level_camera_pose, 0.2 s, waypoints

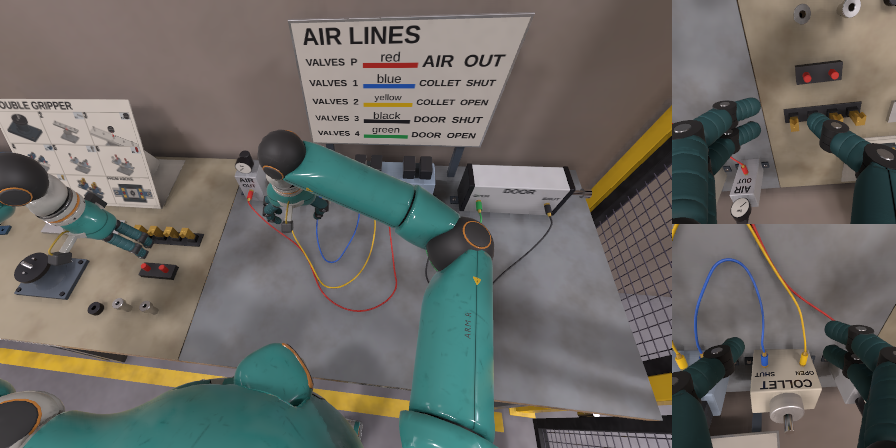R -133 573 385, -10 98 19, -100 -10 -1, 69, tips 0 -43 145, 12 42 147, -12 42 147. L -457 531 302, 3 99 10, -96 0 29, 40, tips 0 29 145, 12 -28 147, -12 -28 146. Base. Camera 732, -7 85 53, 100 8 0
R467643346490598519400490499069t500500500i500500500m500500500 L386633325503599510404500529040t500500500i500500500m500500500 B500500500

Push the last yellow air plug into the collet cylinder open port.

R472640341492598519400492497070i500501500m500501500 L386633325502599510404500529040i500499500
